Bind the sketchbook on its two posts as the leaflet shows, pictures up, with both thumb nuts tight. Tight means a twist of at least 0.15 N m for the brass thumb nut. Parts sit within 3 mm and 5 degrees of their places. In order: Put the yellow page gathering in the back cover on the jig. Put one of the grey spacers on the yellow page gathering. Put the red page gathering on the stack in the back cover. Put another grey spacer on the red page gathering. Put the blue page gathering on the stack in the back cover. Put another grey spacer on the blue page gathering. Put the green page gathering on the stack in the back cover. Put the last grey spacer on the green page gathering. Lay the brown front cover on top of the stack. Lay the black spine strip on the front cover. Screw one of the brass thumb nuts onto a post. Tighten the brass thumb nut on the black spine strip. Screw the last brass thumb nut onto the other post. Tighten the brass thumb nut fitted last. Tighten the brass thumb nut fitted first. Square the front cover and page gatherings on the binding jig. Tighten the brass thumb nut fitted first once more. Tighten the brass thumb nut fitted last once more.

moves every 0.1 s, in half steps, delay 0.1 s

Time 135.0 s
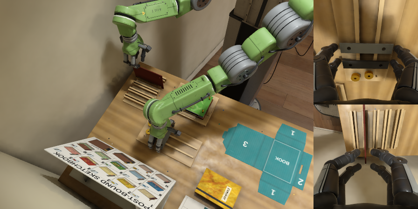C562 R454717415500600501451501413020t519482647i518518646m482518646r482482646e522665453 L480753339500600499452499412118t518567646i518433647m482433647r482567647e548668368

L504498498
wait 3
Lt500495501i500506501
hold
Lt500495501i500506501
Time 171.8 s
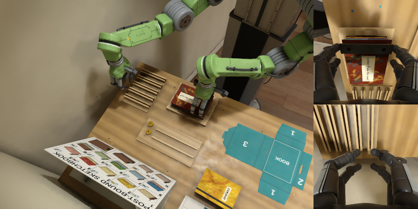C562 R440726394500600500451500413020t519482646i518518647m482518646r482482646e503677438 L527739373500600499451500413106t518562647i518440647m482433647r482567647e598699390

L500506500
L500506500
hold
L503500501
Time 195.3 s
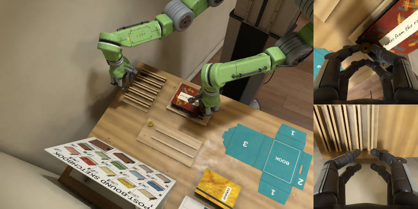C562 R440726394500600500451500413020t519482646i518518647m482518646r482482646e503678438 L530739364499600501476499597017t519516646i518483646m482495645r482505645e602682391

L501500493500550500500i502521491
L500500496500526500500i502521491
L502500499i502521491
Li502521491
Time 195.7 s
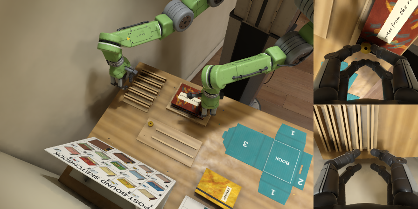C562 R440726394500600500451500413020t519482646i518518647m482518646r482482646e503678438 L530739363499600501506499600017t519516646i518483646m482495645r482505645e602680391

L500500500498500501500i502521491
Li502521491
L500500500500500500500i502521491
Li502521491
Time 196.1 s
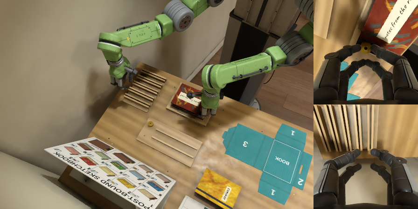C562 R440726394500600500451500413020t519482646i518518647m482518646r482482646e503678438 L530739363499600500506500600017t519516646i518483646m482495645r482505645e602680391

Li502521491
Lt500489496i502516494m500515493r500485493
Lt500496499i501506499m500505498r500495498
Lt500501500i500499500m500499500r500501500
Li500499500
Lt500501500i500498500m500499500r500501500
L503500501t500502500i500498500m500498500r500502500
Lt500506500i500494500m500493500r500507500
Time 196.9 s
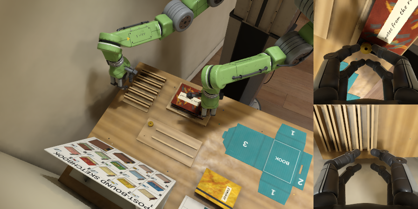C562 R440726394500600500451500413020t519482646i518518647m482518646r482482646e503678438 L529739362499600501506499600022t519519646i518481646m482493646r482507646e602680391

Lt500509500i500493500m500484500r500516500
Lt500506500i500495500m500485501r500515501
Lt500501500i500499500
L501500502500496500500t500498500
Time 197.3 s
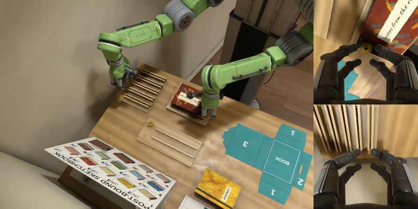C562 R440726394500600500451500413020t519482646i518518647m482518646r482482646e503678438 L530739362499600501506499600036t519527646i518475646m482480646r482520646e602680391

Re500498500 L502498504500476500500m500498500r500502500e498514501
L501498508500452500500
L501498513500420500500r500501500
L496498517500396500500
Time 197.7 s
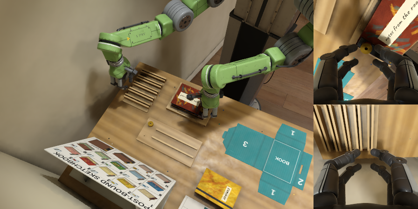C562 R440726394500600500451500413020t519482646i518518647m482518646r482482646e503678438 L530739363499600501490499599034t519525646i518475646m482475647r482524647e602683391

L492498518500384500500
L487498516500380500500
L485498511500380500500
L483500507500380500500
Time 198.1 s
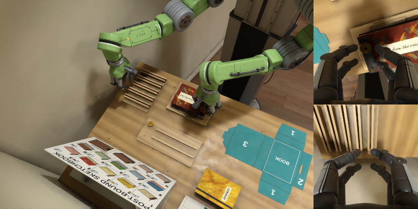C562 R440726394500600500451500413020t519482646i518518647m482518646r482482646e503678438 L528739366499600500423499563034t519525646i518475646m482475647r482525647e601687390

L484500504500380500500
L486498502500380500500
Re500498500 L486498497500380500500e481514495
L486500493500380500500
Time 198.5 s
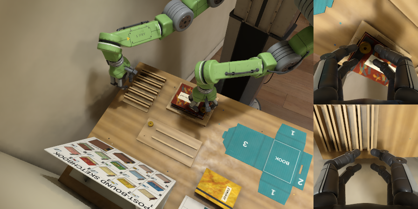C562 R440726394500600500451500413020t519482646i518518647m482518646r482482646e503678438 L524739367499600499401499484034t519525646i518475646m482475647r482525647e597691389

L486502488500380500500
L489500485501380502500
L493500483501380502500
L498498484500380500500
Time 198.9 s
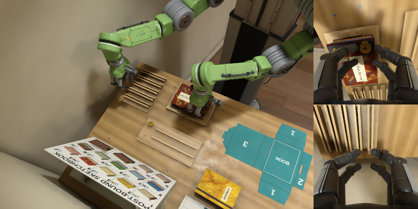C562 R440726394500600500451500413020t519482646i518518647m482518646r482482646e503677438 L522739365500600499447499415034t519525646i518475646m482475647r482525647e593695388

L499498483500382500500
L503498481500382500500
L510500483500380500500
L514500486500380500500e504502498
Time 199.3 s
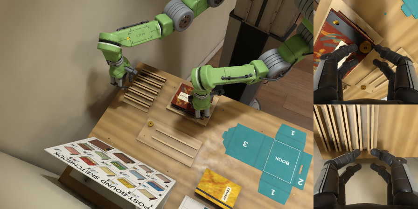C562 R440726394500600500451500413020t519482646i518518647m482518646r482482646e503677438 L521739361500600500528500404034t519525646i518475646m482475647r482525647e590699387

Re499504498 L517500489500382500500e504492500
L518500492500382500500
Re497508499 L520500496500380500500e512502504
L519498499500380500500e515498505
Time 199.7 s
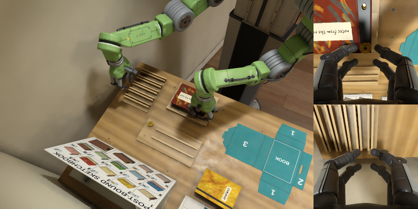C562 R440726394500600500451500413020t519482646i518518647m482518646r482482646e503678438 L524739359501600500590499457034t519525646i518475646m482475647r482525647e592699387

L520498500500380500500e515498505
L519500505500384500500e515502505
L516500506500402500500
L511500506500428500500
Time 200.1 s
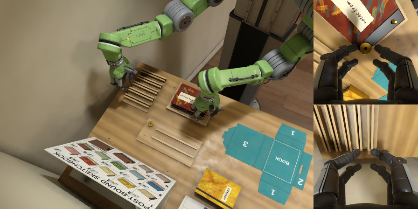C562 R440726394500600500451500413020t519482646i518518647m482518646r482482646e503678438 L527739359500600500592500538034t519525646i518475646m482475647r482525647e595699388

L506500504500462500500
L503498501500486500500
hold
hold
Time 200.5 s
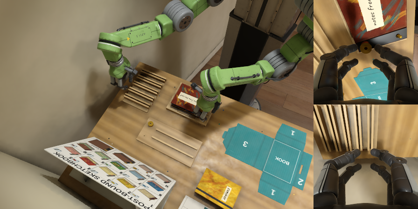C562 R440726394500600500451500413020t519482646i518518647m482518646r482482646e503678438 L528739360500600501575499567034t519525646i518475646m482475647r482525647e596701388

Lt500498500i500502500m500503500r500497500
Lt500496500i500504500m500505500r500495500
Lt500496500i500504500r500495500
Lt500496500i500504500m500505500r500495500
Lt500496500i500504500m500504500
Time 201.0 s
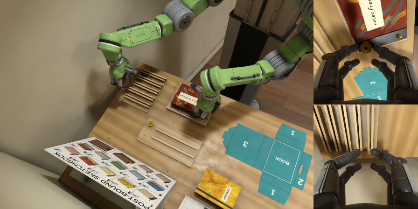C562 R440726394500600500451500413020t519482646i518518647m482518646r482482646e503678438 L528739360500600501574499567027t519522646i518478646m482479647r482521647e596700388

Lt500499500i500502500m500502500
Lt500494498i500509497m500509497r500490497
Lt500489496i500517493m500517493r500483493
L501500502500504500500t500485494i500522490m500521490r500479490
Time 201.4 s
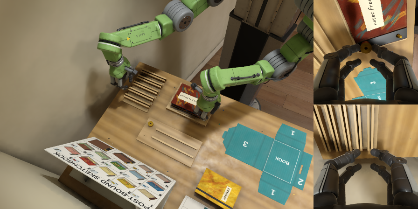C562 R440726394500600500451500413020t519482646i518518647m482518646r482482646e503678438 L528739360500600501575499567021t519519646i518482646m482484646r482516646e596700388

L498500501500522500500t500487495i500520492m500513494r500487494
L495498498500546500500i500518493m500508497r500492497
L492498497500576500500t500489496i500516494m500506498r500494498
L488500496500600500500t500490497i500514495m500504499r500496499
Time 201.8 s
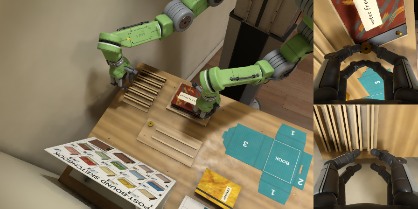C562 R440726394500600500451500413020t519482646i518518647m482518646r482482646e503678438 L528739359501600501584499554018t519517646i518483645m482494642r482506642e595700388

L485500500500612500500t500491497i500513496m500503499r500497499
L482498503501614502500t500492498i500511497m500501500r500499500
L483498505501612502500t500494498i500509497m500500501r500500501
L486498508500612500500t500495498i500506498m500498501r500502501
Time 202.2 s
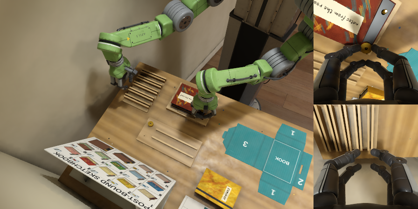C562 R440726394500600500451500413020t519482646i518518647m482518646r482482646e503678438 L525739359501600500599499483018t519518646i518484646m482493643r482506643e593697387

L489498511498614501500t500496499i500504499m500497501r500503501
L490498513498614501500t499497499i500503499m500496501r500504501
L494498516500614500500t499498499i500502499m500495501r500505501
L496498517500612500500m500496501r500504501
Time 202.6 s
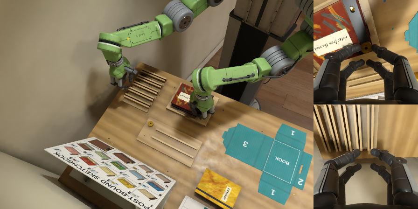C562 R440726394500600500451500413020t519482646i518518647m482518646r482482646e503678438 L522739360501600499557499418020t519518646i518482646m482490644r482509644e592694387

L499498518501612502500t500497499i500504499m500498501r500502501
L503498518501612502500t500494499i500508498m500504499r500496499
L507498517500614500500t500491497i500513496m500509497r500491497
L511498515500614500500
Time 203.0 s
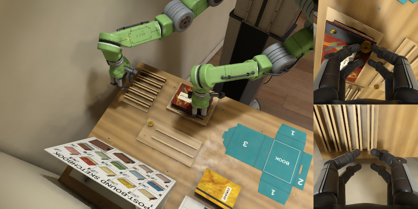C562 R440726394500600500451500413020t519482646i518518647m482518646r482482646e503678438 L521739364500600499481499402020t518518646i518482646m482488645r482512645e593690388

L514500514500614500500t500493498i500511497m500503499r500497499
L515500511500612500500t500495499i500508498m500498501r500502501
L516500508500612500500t500497499i500506498m500497501r500503501
L518498506500614500500i500505498m500496501r500504501
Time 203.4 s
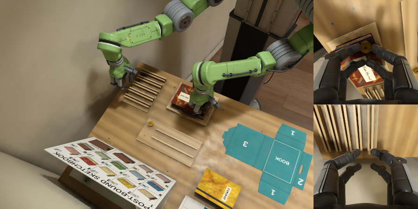C562 R440726394500600500451500413020t519482646i518518647m482518646r482482646e503678438 L523739366500600499416499445019t518517646i518482647m482492644r482507644e596687389

L519498503500614500500t500498499m500496501r500504501e517494504
L520498500500614500500i500504499m500496501r500504501e515504505
L517498495500614500500t500499499m500497501r500503501e512508504
L517498493500614500500t500499500i500503499m500498501r500502501
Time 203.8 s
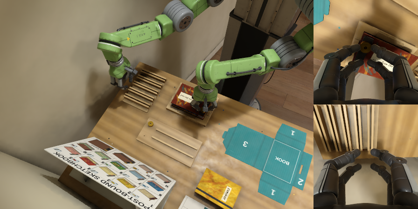C562 R440726394500600500451500413020t519482646i518518647m482518646r482482646e503679438 L526739367499600500402499522020t518517646i518481647m482488645r482511645e599686390

Re500498500 L513498490500612500500t500498500i500505499m500500501r500500501e507502501
L510500487500614500500t500496499i500508497m500503499r500497499
L507502486500614500500t500497499i500507498m500503499r500497499
L506502484500610500500t500498499i500505499m500501500r500499500
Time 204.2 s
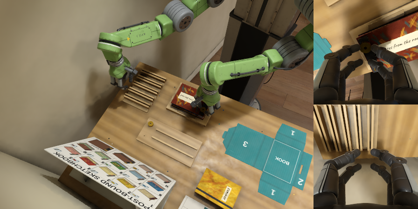C562 R440726394500600500451500413020t519482646i518518647m482518646r482482646e503678438 L529739365500600500448499585020t518517647i518481647m482487646r482512646e601686391

L503502486500592500500m500499501r500501501
L501502491500568500500i499504499m500498501r500502501
L500502496500536500500t500498499i499503499
L500500500500514500500t500499500i499503499m500498500r500502500
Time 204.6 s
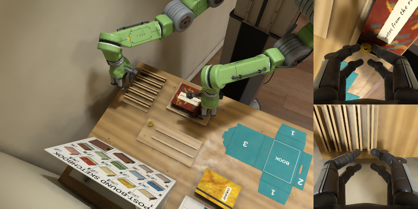C562 R440726394500600500451500413020t519482646i518518647m482518646r482482646e503678438 L530739362500600501510499599020t518518646i518482647m482488646r482512646e601683390

Li499503499e500516500
Li499503499
Li499503499
Li499502499
